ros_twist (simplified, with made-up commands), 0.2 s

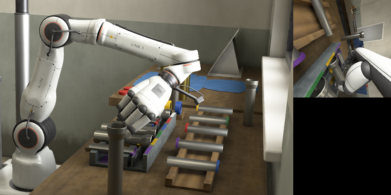R 403 -111 55, -63 -3 -78, 1 -100 4, 28, tips 21 32 177, 21 101 179, 9 61 105, -14 57 94, -30 55 84. Camera 750 -1450 495, -20 95 -23, 97 22 5

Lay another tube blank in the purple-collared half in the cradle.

twist: {linear: {x: -0.001, y: 0.002, z: 0.040}, angular: {x: 0.04, y: -0.13, z: 0.00}}
gripper: {position: 0.036}
thumb: {thumb_x: -0.001, thumb_y: -0.028, thumb_z: 0.000}
index: {index_x: 0.001, index_y: 0.028, index_z: 0.000}
middle: {middle_x: 0.000, middle_y: 0.000, middle_z: 0.000}
ring: {ring_x: 0.000, ring_y: 0.000, ring_z: 0.000}
little: {little_x: 0.000, little_y: 0.000, little_z: 0.000}
